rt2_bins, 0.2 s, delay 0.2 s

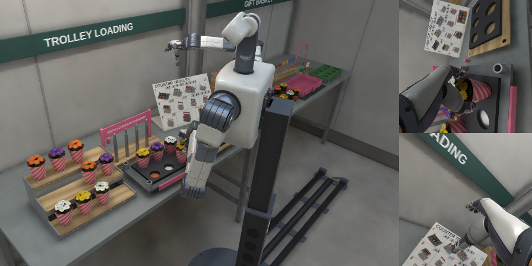R 579 -480 485, 37 -21 -91, 78 -45 43, 96, tips 15 -12 123, 21 106 124, 4 106 125, -13 107 122, -28 104 102. L 343 -134 142, 39 16 -91, -37 93 0, 62, tips 15 -8 124, 24 -85 126, 6 -86 125, -10 -43 56, -22 -42 51. Base. Camera -211 1174 1132, 29 -80 -53, -93 -37 6

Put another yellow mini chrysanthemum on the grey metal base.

0 128 128 128 128 128 128 0 128 128 128 128 128 128 128 128 128 128 128 128 128 128 128 128 128 124 128 128 128 130 128 128 128 128 128 128 128 128 128 128 128 128 128 128 128 128 128 128
